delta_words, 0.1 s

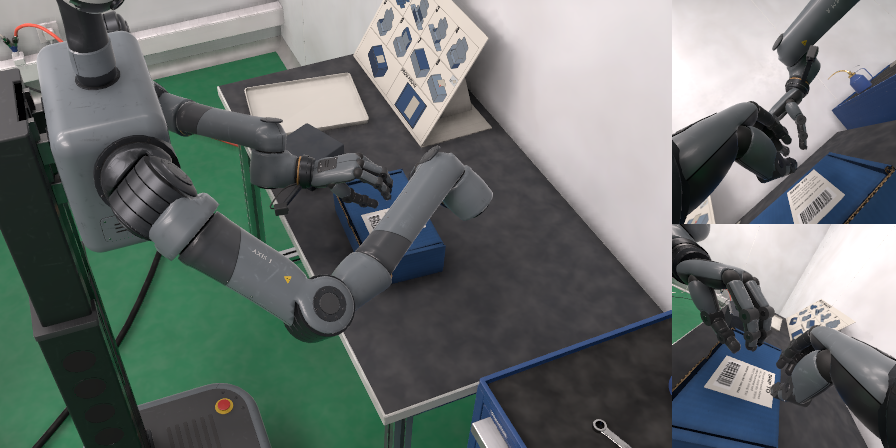R 139 1121 1196, -19 94 27, -11 -29 95, 23, tips 17 26 124, 25 65 125, 6 65 124, -14 65 121. L 61 1110 1195, 76 64 -7, -64 76 7, 22, tips 17 -27 124, 25 -66 125, 6 -66 125, -13 -40 67. Base. Camera 1271, -1 70 71, 100 2 0

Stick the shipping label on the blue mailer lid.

R right 5 up 20 near 15 tipaway 0 open 4t500498499i501504500m500505500r499505500 L left 1 up 26 away 15 ccw 2 tipright 5 open 5t500503500i500497500m500496500r500500499 B500500500
